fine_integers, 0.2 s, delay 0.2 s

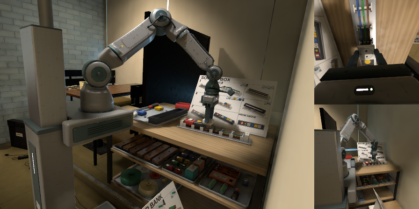R 444 -369 70, 0 0 -100, -99 -16 0, 48. Base. Camera -367 -729 323, 74 64 -22, 66 -75 5
44362,-36909,7003,23877,-20410,-93,4815,0,0,0

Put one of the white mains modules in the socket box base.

44373,-36906,5979,23875,-20412,-74,3815,0,1,-1
